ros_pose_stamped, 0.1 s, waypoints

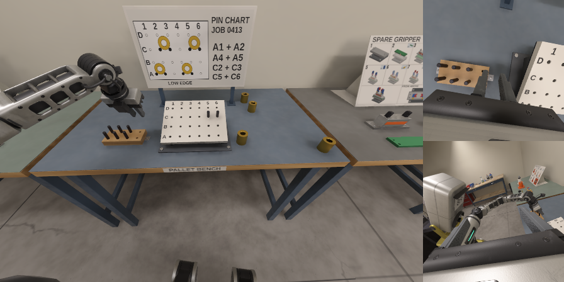R 379 -107 520, -31 94 -16, 95 28 -15, 110. L 563 347 126, 43 5 -90, 8 -100 -1, 25. Base. Head 6 44. Camera 121 9 434, 71 7 -70, 10 -99 0
right_pose: {position: {x: 0.3788, y: -0.1066, z: 0.5199}, orientation: {x: -0.491, y: -0.580, z: -0.341, w: 0.553}}
right_gripper: {position: 0.1100}
left_pose: {position: {x: 0.5630, y: 0.3465, z: 0.1257}, orientation: {x: -0.975, y: -0.039, z: -0.220, w: 0.015}}
left_gripper: {position: 0.0246}
base: {forward: 0.0000, left: 0.0000, turn_left: 0.000}
head: {pan: 0.104, tilt: 0.770}

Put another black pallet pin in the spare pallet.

right_pose: {position: {x: 0.3787, y: -0.1068, z: 0.5195}, orientation: {x: -0.491, y: -0.580, z: -0.341, w: 0.553}}
left_pose: {position: {x: 0.5617, y: 0.3946, z: 0.1081}, orientation: {x: -0.981, y: -0.053, z: -0.186, w: 0.012}}
base: {forward: -0.0002, left: 0.0000, turn_left: 0.000}
head: {pan: 0.106, tilt: 0.767}
